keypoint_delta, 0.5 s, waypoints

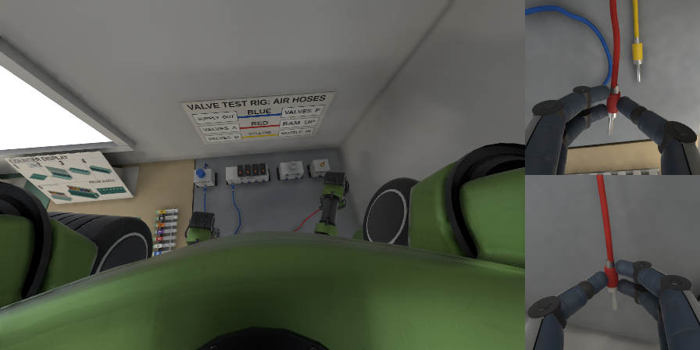R 331 898 180, -1 100 2, -51 -2 86, 7, tips 0 -13 144, 12 11 146, -12 11 146. L -230 888 17, 1 100 7, -21 7 -98, 7, tips 0 13 144, 12 -11 146, -12 -11 146. Base. Head -5 69. Camera 1819, 0 93 36, 100 0 0

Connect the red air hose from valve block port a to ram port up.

R442419544461498534456491510t500521490i500481491m500483492 L531433567540492552554484527t500478488i500517492m500518492 B500500500
